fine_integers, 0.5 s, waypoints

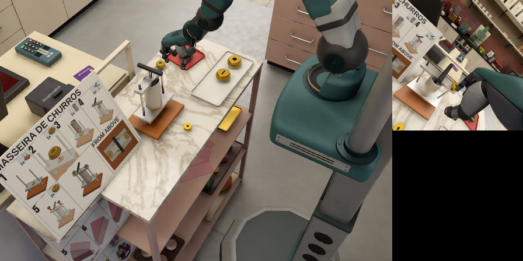R 531 8 247, 0 0 -100, 100 -2 0, 28, tips 15 17 124, 15 77 126, 6 44 74. Base. Camera -27 812 1135, 32 -53 -78, -86 -51 0
53106,777,24673,-22447,-21960,-79,2823,1541,1694,12437,1538,7673,12567,592,4361,7449,0,0,0

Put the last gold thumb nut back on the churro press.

47806,2741,18611,-22423,-21974,-2,2839,1590,1686,12433,1534,7684,12567,586,4373,7384,3,0,0
